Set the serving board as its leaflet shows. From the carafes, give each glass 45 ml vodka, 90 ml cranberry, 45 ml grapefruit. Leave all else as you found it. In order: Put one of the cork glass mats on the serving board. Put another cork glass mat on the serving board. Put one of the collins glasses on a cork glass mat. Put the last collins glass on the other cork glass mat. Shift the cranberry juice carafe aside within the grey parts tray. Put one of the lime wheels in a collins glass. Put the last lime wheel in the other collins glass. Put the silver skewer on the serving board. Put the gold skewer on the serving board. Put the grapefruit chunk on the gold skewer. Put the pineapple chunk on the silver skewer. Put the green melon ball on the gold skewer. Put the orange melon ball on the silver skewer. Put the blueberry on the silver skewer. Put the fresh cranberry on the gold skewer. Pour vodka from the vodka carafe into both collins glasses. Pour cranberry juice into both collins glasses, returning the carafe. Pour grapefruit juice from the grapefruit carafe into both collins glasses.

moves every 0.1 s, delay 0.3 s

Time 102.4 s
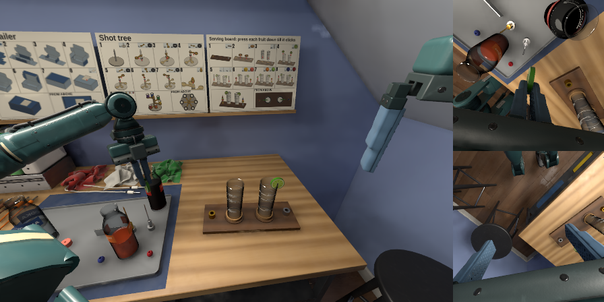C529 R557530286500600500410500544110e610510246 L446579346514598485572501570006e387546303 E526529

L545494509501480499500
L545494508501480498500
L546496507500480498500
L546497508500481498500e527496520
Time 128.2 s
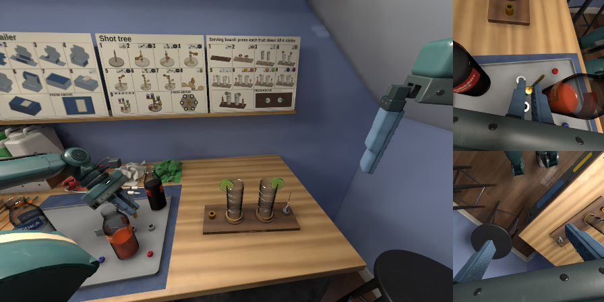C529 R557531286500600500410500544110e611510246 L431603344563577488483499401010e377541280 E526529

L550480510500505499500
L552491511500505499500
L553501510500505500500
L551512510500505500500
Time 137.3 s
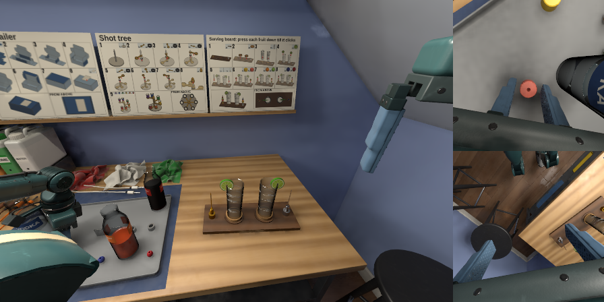C529 R557530286500600500410500544110e610510246 L377625330484597480421500561038e375540274 E526529

L500500500500500500476
hold
hold
hold
L500498500
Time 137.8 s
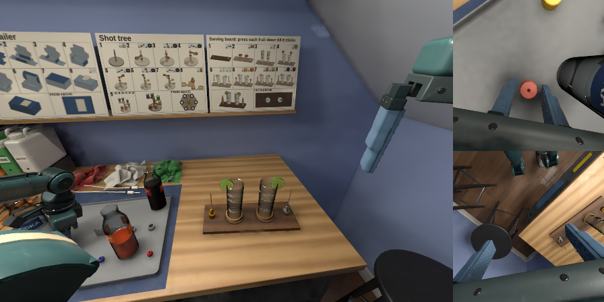C529 R557530286500600500410500544110e610510246 L377626330484597480421500561033e375540274 E526529

L500492501
L500486501
L500485500
L500488500
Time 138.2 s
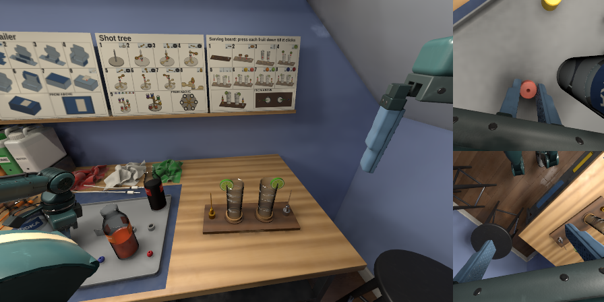C529 R557530286500600500410500544110e610510246 L377625330484597480421500561024e375540274 E526529

L500492500
L500494500
hold
hold
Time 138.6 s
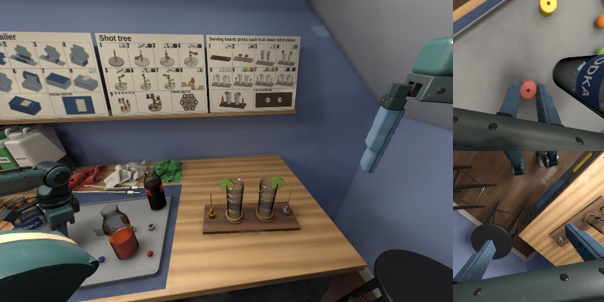C529 R557530286500600500410500544110e610510246 L377620330484597480421499561024e375539272 E526529

hold
L508491502500497500500
L516481503501492500500
L527471505502487500500e500503501
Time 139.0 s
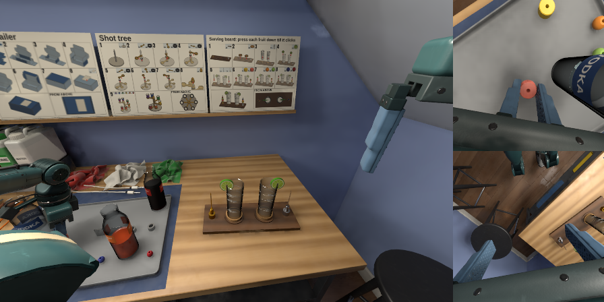C529 R557530286500600500410500544110e610510246 L377618330484597480421500561024e375539272 E526529

L534466507502484499500e500506503
L538463509502482499500
L539462510502480499500
L539462510501480499500
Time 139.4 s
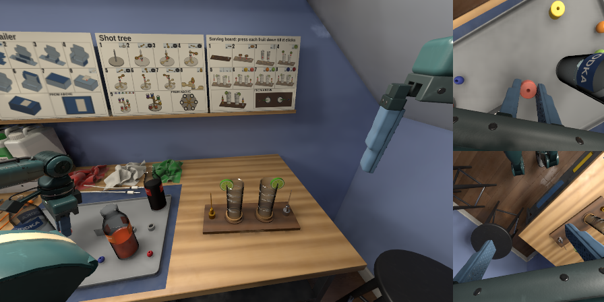C529 R557530286500600500410500544110e610510246 L383612331486597480415499553024e375539271 E526529

L539464510501481499500
L541470510501481499500
L544476510502480499500
L548485510501480499500
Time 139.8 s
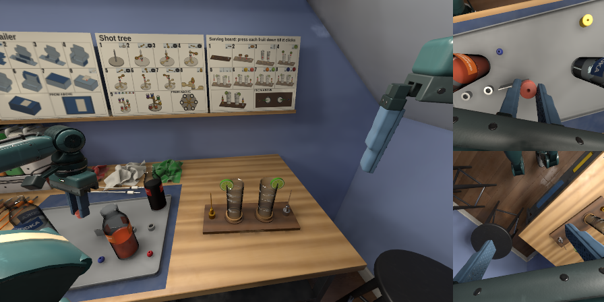C529 R557530286500600500410500544110e610510246 L399596335493598480404498528024e376541276 E526529

L551493510500480499500
L553498511499480499500
L554500512500480499500
L555501512500480499500
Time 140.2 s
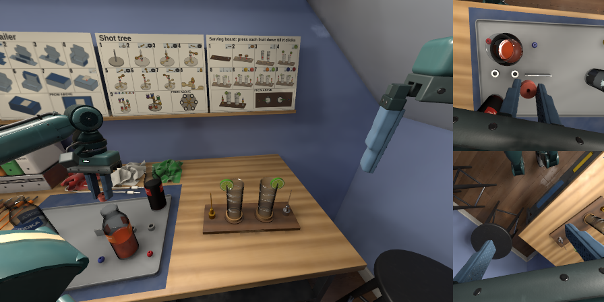C529 R557530286500600500410500544110e610510246 L417585339499598481400499500024e379543286 E526529

L555501512499480499500
L554501513499480498500
L554501513500480498500e525503531
L554503513500480499500
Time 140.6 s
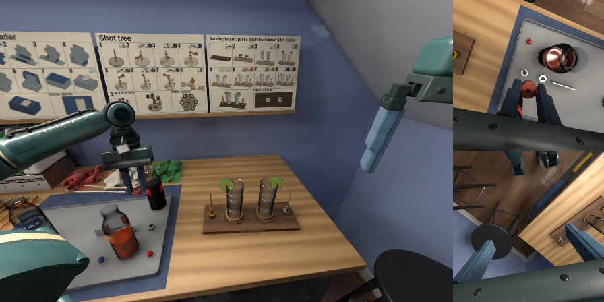C529 R557530286500600500410500544110e610510246 L440585344505598481404500472024e386546300 E526529

L555505512499480499500
L554508512498481499500
L550509511498481498500
L541508509498484498500
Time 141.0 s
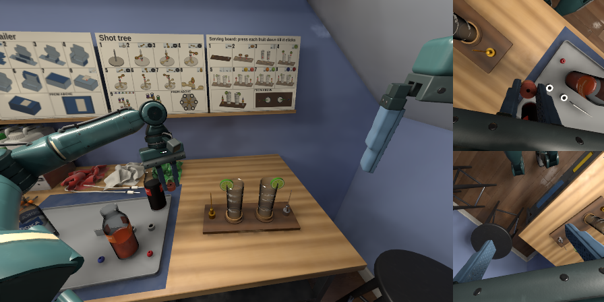C529 R557530286500600500410500544110e610510246 L462585349512598482416501446024e397548314 E526529

L531507507499488499500
L519508505499493499500
L510510503500496500500
L504509502500498500500
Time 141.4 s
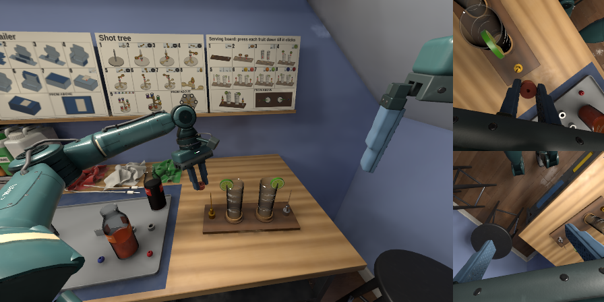C529 R557530286500600500410500544110e610510246 L483589353518597483433500426024e410551324 E526529

L501507500
hold
hold
L500500500
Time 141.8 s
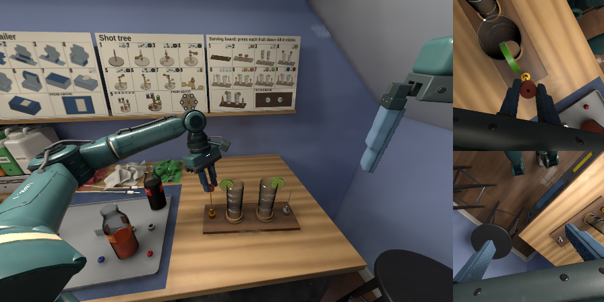C529 R557530286500600500410500544110e610510246 L489592355520597484438499421024e414553326 E526529

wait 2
L500500501
L500501501
L500505501
L500511500
L500519500
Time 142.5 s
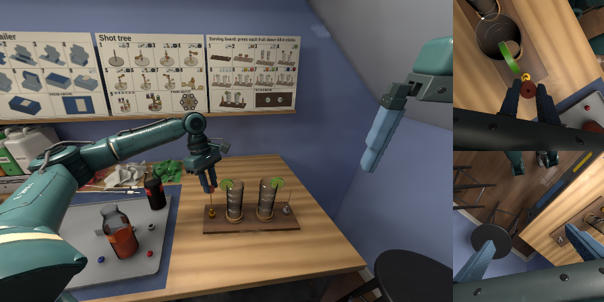C529 R557530286500600500410500544110e610510246 L489593355520597484438499421024e414553326 E526529

L499525499
L499527499
L500527500
L500527501e498505498
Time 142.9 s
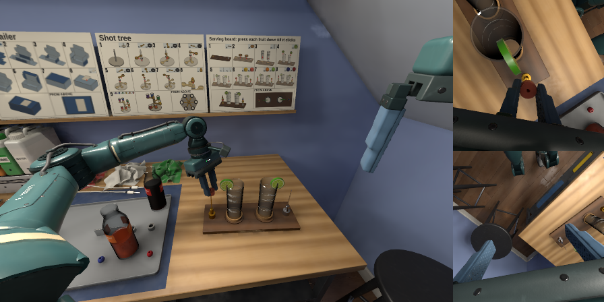C529 R557530286500600500410500544110e610510246 L489598355520597484438499421024e414555326 E526529

L499526500
L499518500
L500510500
L500504500
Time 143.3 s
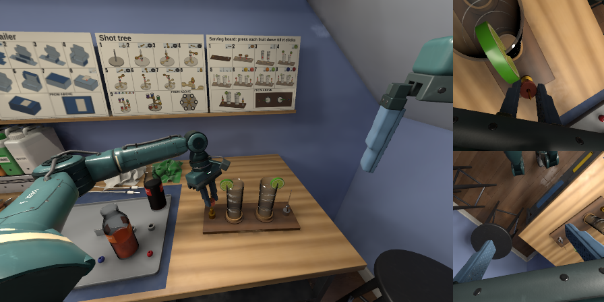C529 R557530286500600500410500544110e610510246 L488609355520597483438499421024e413558325 E526529

hold
hold
L500499500
L500495501
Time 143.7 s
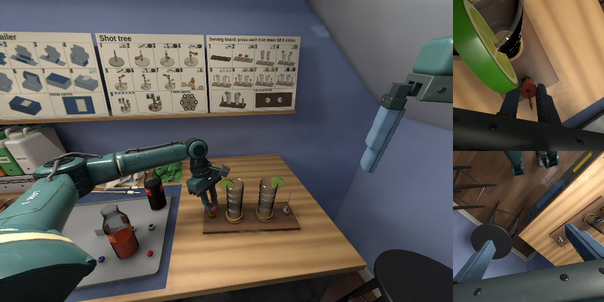C529 R557530286500600500410500544110e610510246 L488613355520597484438499421024e413559325 E526529

L500494501
hold
hold
hold
L500503501
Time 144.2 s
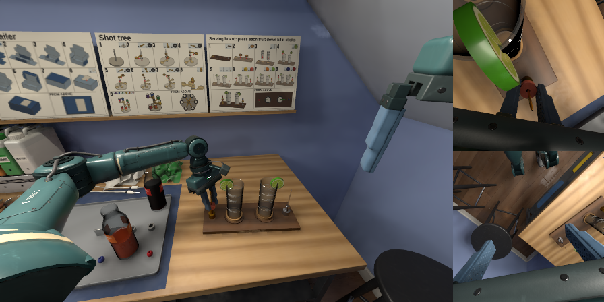C529 R557530286500600500410500544110e610510246 L488612355520597483438499421024e413559325 E526529

L500506501
hold
L500502501501500500514
hold
hold
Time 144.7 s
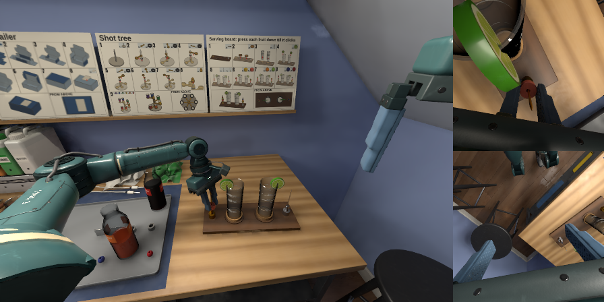C529 R557530286500600500410500544110e610510246 L488613355520597483438499421024e413559325 E526529

hold
hold
hold
L500486500
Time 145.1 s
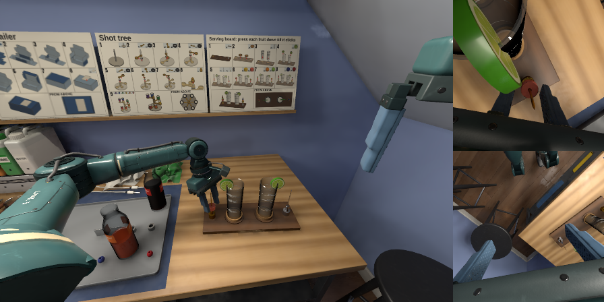C529 R557530286500600500410500544110e610510246 L488613355520597484438499421038e413559325 E526529

L499470500500501500500
L499456499500502500500
L497450497500504500500
L489450492501506501500
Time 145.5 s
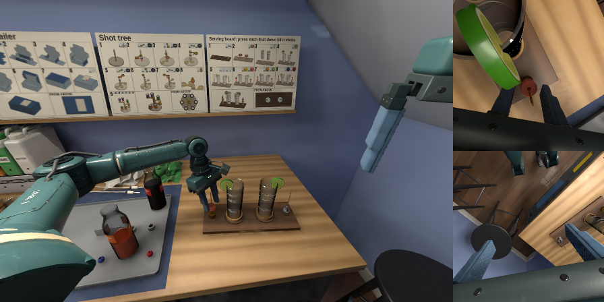C529 R557530286500600500410500544110e610510246 L488610355520597484438500421038e413559325 E526529

L479455485501508501500
L467470475501510501500
L459485468501512501500
L455495465500513501500
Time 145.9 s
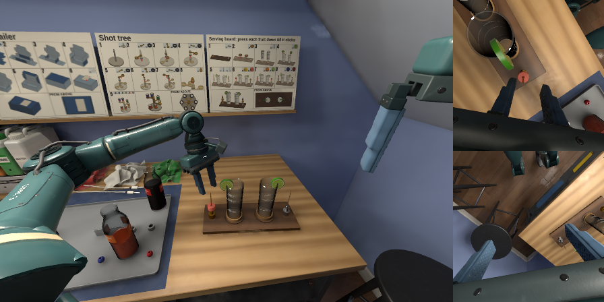C529 R557530286500600500410500544110e610510246 L485590353518597484433500426038e412553325 E526529

L455498465500513501500
L454499465500513501500
L453499465500513501500
L453500464500513501500
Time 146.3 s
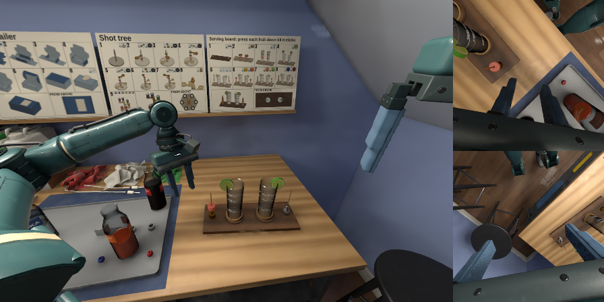C529 R557530286500600500410500544110e610510246 L468583340514597483422500438038e399549316 E526529

L454501464500513500500
L454501464500513500500e474491443
L453501466500513501500e480492441
L451502470499513501500e485493441
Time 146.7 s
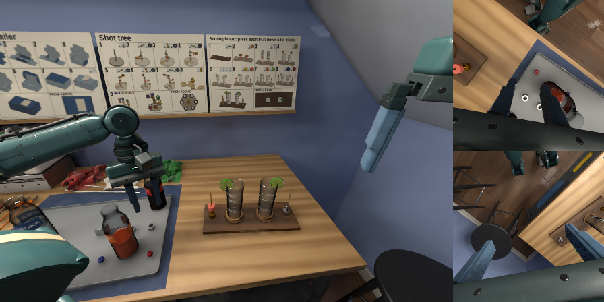C529 R557530286500600500410500544110e610510246 L449583325510598482412500453038e384545297 E526529

L449502473499513501500e491489440
L447502478499514500500e497482442
L446501483499514501500e503470448
L445500490499513501500e506472459
